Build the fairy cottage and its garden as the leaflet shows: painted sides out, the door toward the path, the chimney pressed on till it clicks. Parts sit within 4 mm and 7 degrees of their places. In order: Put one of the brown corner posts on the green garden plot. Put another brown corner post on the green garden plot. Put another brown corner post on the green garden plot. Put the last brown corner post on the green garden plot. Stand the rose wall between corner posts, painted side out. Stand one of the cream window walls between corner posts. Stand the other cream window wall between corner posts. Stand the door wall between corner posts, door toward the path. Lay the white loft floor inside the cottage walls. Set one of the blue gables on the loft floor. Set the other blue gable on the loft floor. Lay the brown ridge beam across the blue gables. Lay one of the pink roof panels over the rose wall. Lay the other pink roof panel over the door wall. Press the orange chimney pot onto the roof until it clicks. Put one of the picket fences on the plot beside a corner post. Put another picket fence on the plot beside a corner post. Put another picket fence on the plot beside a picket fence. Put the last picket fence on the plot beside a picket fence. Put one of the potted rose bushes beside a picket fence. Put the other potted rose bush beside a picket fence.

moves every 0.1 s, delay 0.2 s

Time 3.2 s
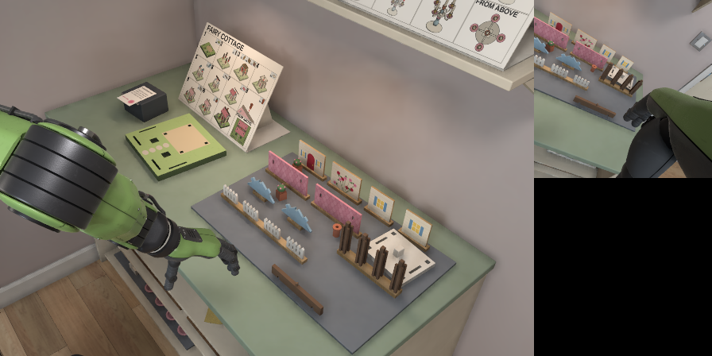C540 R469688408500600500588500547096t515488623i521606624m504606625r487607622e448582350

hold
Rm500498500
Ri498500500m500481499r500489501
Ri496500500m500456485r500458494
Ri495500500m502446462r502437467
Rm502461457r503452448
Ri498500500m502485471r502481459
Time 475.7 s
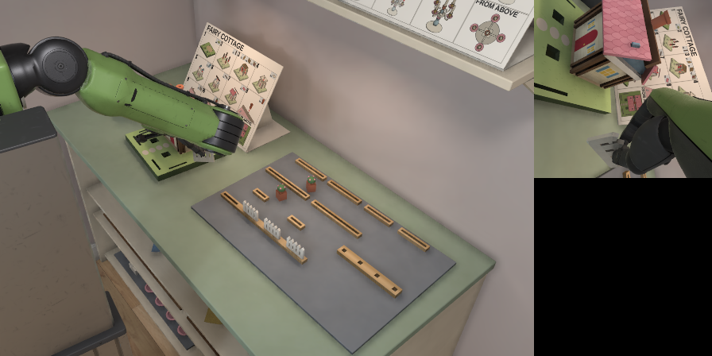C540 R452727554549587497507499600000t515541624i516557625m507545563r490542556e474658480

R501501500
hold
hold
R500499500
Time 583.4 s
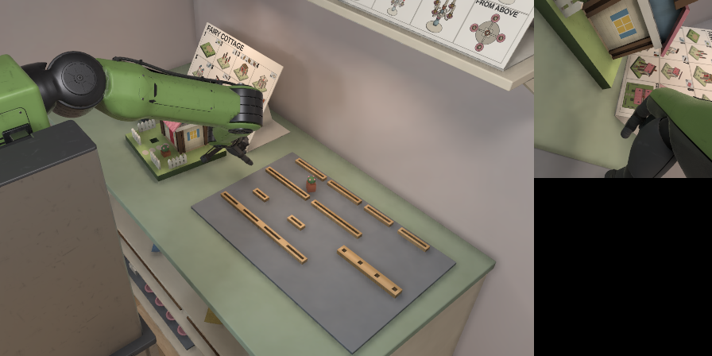C540 R490740561555583514470504595029t515516624i515577626m507543574r490540566e490648480

R494500505
R495501505
R498501502
hold
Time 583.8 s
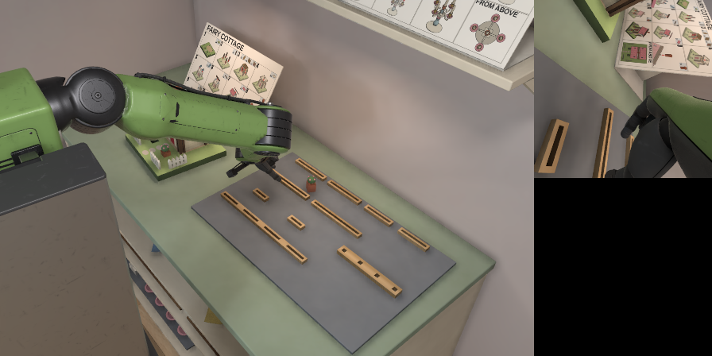C540 R506740547555583511476503597029t515516624i515577626m507543574r490540566e500648467

hold
hold
hold
R506499500
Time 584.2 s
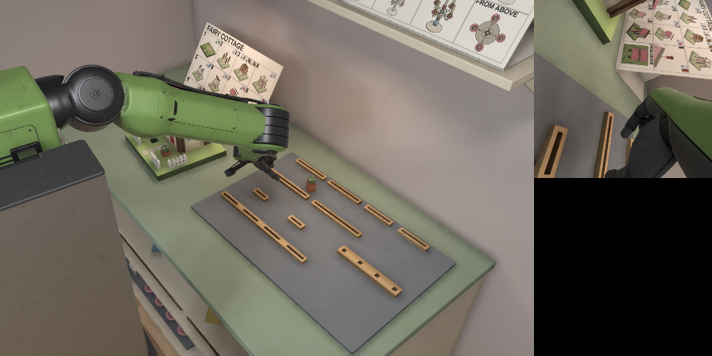C540 R506740548555583511476503597029t515516624i515577626m507543574r490540566e499648467

R516496497500502500500
R524494495499503500500
R527492495499503500500
R526491496499502500500
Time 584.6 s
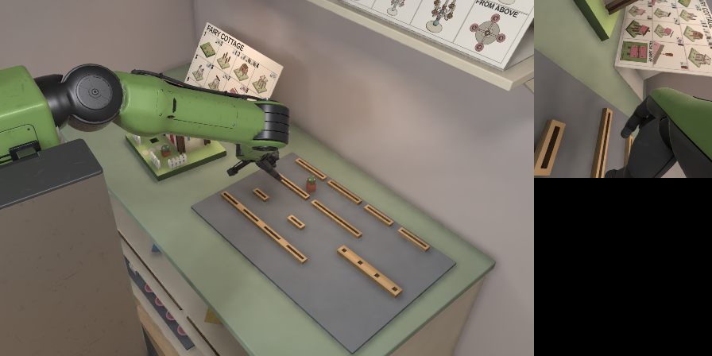C540 R508739547555583510478503597029t515516624i515577626m507543574r490540566e500646468

R525490497499503500500
R524490497499503500500
R523490497498502500500
R521490498498502500500
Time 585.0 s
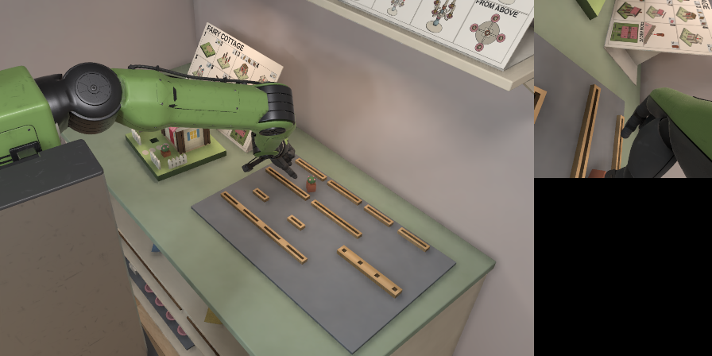C540 R520736546555583506481505598029t515516624i515577626m507543574r490540566e502638471

R519490500499502500500
R516493501499502501500
R513496500
R508501500501500501500
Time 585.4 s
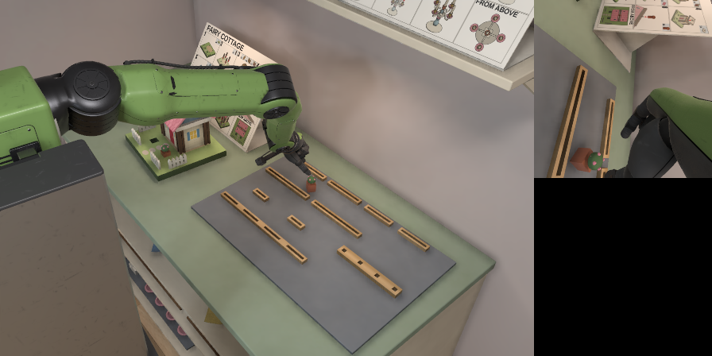C540 R529732545555583503484507599029t515516624i515577626m507543574r490540566e501631476

R502505499501499501500
R500508499502499501500
R500508500502499500500
R499508500
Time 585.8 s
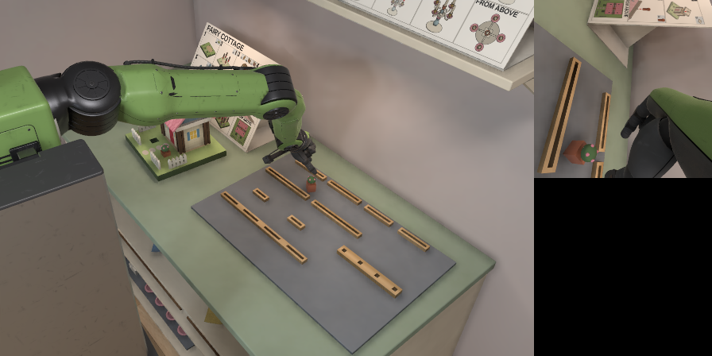C540 R532732545554584503485506599029t515516624i515577626m507543574r490540566e502632475

R499506500501499500500
R499504500
hold
hold
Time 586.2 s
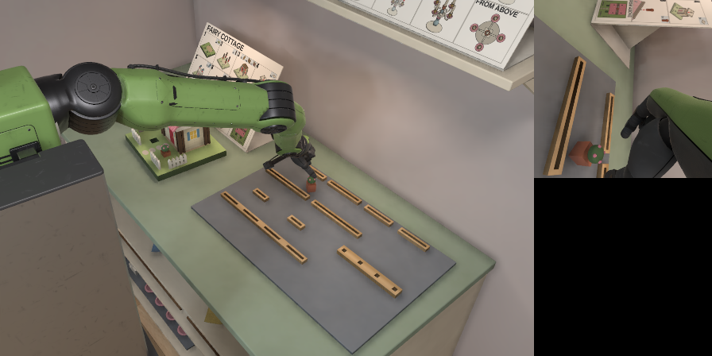C540 R532735545553584506483504599029t515516624i515577626m507543574r490540566e502638471

hold
R501503500501500500500
R502506499501501500500
R502508499501501500500
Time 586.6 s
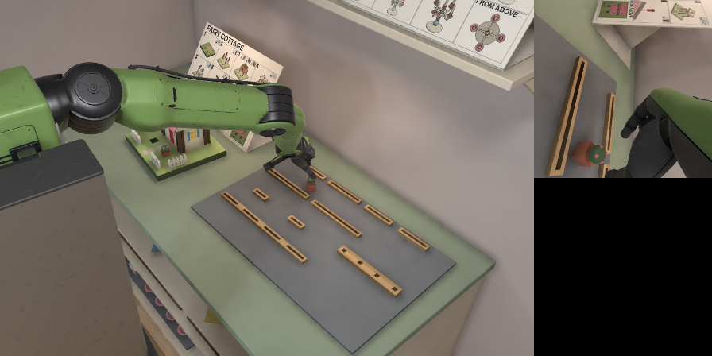C540 R532736545553584506483504598029t515516624i515577626m507543574r490540566e502639470

R501509499
R500510499501500500500
R500509500
R500508501501500500500
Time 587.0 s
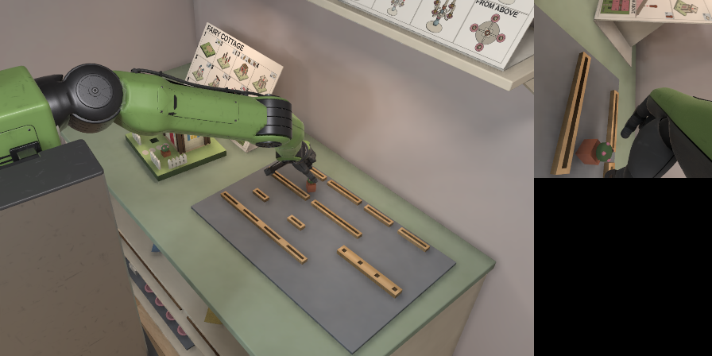C540 R533739544553584507484502599029t515516624i515577626m507543574r490540566e501644468

R500509500
R500509500
R500509500501500499500
R500509501
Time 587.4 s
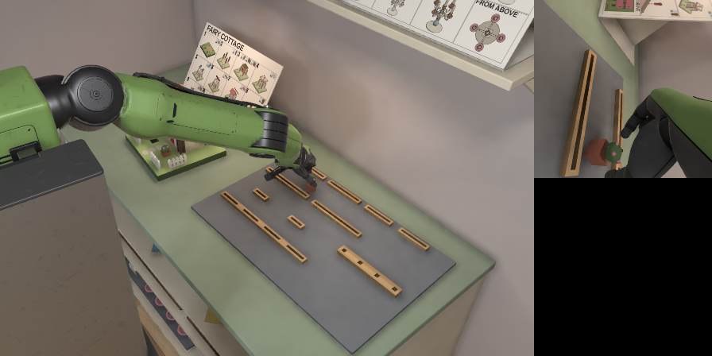C540 R533743544553584508484501599029t515516624i515577626m507543574r490540566e499650466

R499510500
R499509500
R500508500
R500504500
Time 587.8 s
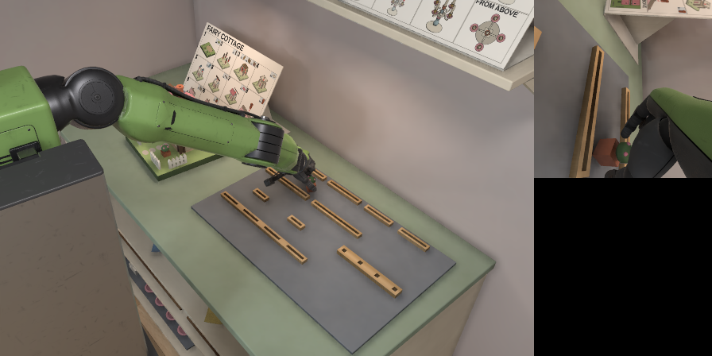C540 R533747545554584509484500599029t515516624i515577626m507543574r490540566e496656466

hold
R500500500
Rt500505500i500496500
Rt500506500i500495500
Rt500506500i500495500
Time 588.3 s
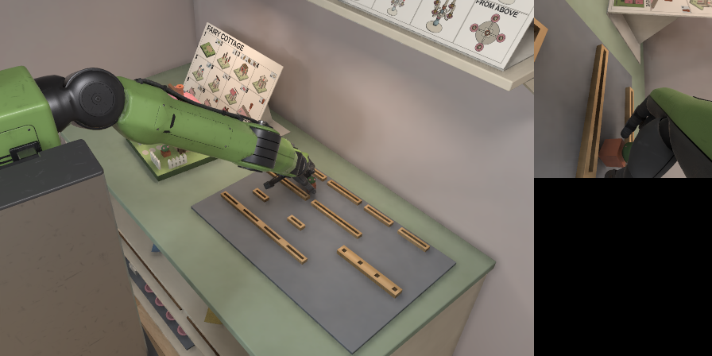C540 R533749545554584509484500599029t515516624i515577626m507543574r490540566e494658466

Rt500504500i500495500
Rt500504500i500495500
Rt500504500i500494500
Rt500504500i500494500
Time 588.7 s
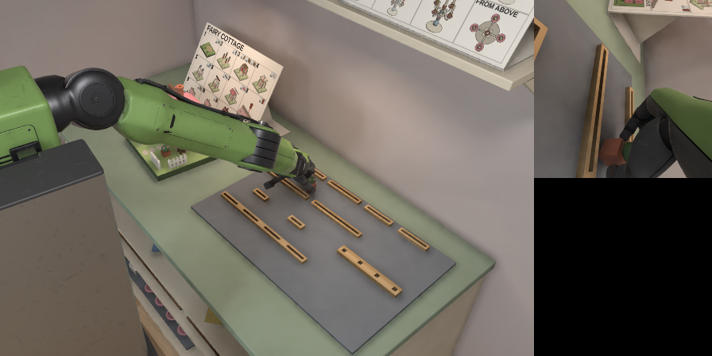C540 R533749545554584509484500599020t515523624i515571626m507543574r490540566e494658466

Rt500504500i500494500
Rt500504500i500494500
Rt500501500i500498500
Rt500506499i501494498r500500499
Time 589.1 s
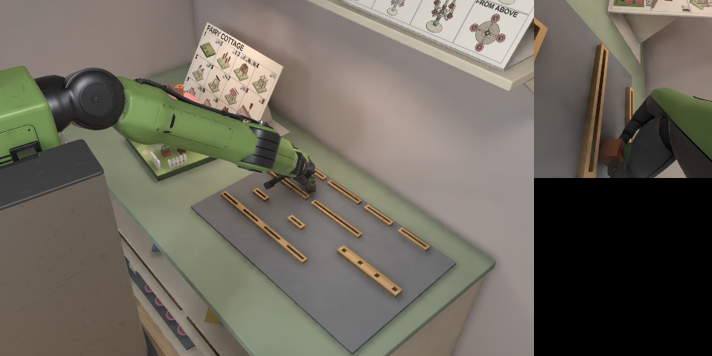C540 R533749545554584509484500599012t515527625i515564626m507543574r490540566e494658466

Rt501511497i502489496m500500497r500500497
Rt501514496i502487496
Rm500500497r500500497
Rt501514496i502487496m500500497r500500497
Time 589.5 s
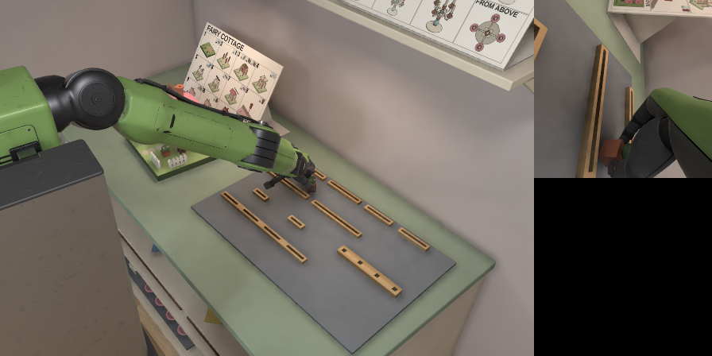C540 R533749545554584509484500599010t515528625i515562625m507543573r490540565e494658466

Ri502486496m500500497r500500497
Rm500500497r500500497
R500499500
R500497500m500500497r500501497
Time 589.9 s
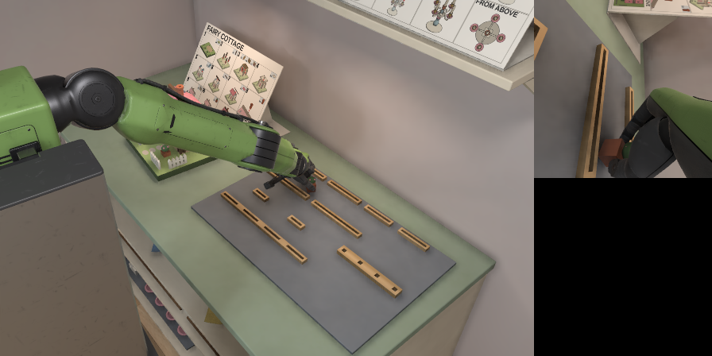C540 R533749545554584509484500599009t515529624i515563626m507544569r490540561e494658466

R500494500
R500492500m500500497
R500490500m500501498r500501499
R500487500
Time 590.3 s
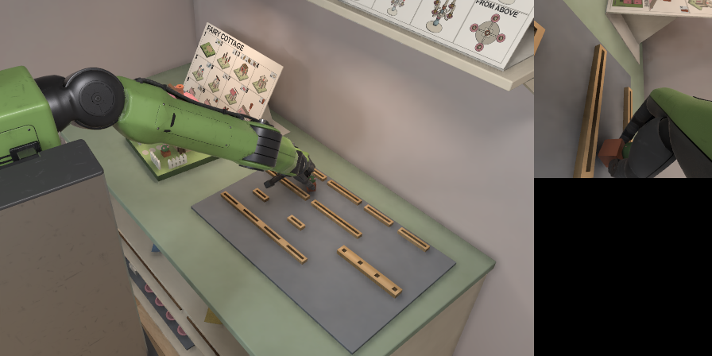C540 R533748545554584509484500599009t515529624i515562626m507544566r490541557e495657466

R499485500499500501500
R499486500m499501499r500502499
R499490500499500500500
R499495500
